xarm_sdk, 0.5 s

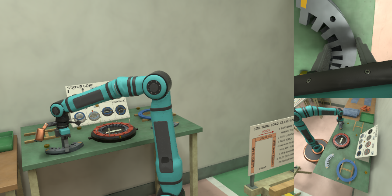R 501 373 25, 0 0 -100, -100 7 0, 51. Base. Camera -961 764 641, 82 -52 -24, -55 -84 -5
arm.set_servo_cartesian([501.4, 372.7, 25.1, 179.9, 0.0, -93.8])
arm.set_gripper_position(398)
base.move(0.0, 0.0, 0.0)

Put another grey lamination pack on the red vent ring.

arm.set_servo_cartesian([509.6, 357.8, 91.1, 179.9, 0.1, -101.4])
arm.set_gripper_position(320)
base.move(-0.2, -0.1, 0.0)
